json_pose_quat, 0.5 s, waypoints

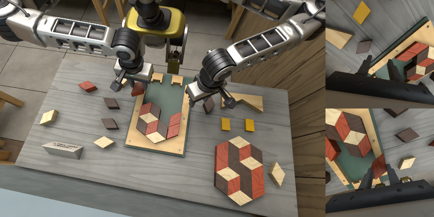R 351 27 102, 0 -1 -100, -7 -100 1, 37. L 372 247 87, 4 -5 -100, 57 -82 6, 44. Base. Camera 621 176 641, -34 -8 -94, -17 98 -2
{"right": {"position": [0.351, 0.027, 0.102], "rotation": [0.004, 0.999, -0.034, 0.000], "gripper": 0.037}, "left": {"position": [0.372, 0.247, 0.087], "rotation": [0.030, 0.954, 0.299, 0.011], "gripper": 0.044}, "base": [0.000, 0.000, 0.000]}

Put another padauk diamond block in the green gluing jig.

{"right": {"position": [0.358, 0.062, 0.084], "rotation": [0.002, 1.000, 0.000, 0.001], "gripper": 0.027}, "left": {"position": [0.357, 0.302, 0.072], "rotation": [-0.003, 0.974, 0.228, 0.000]}}
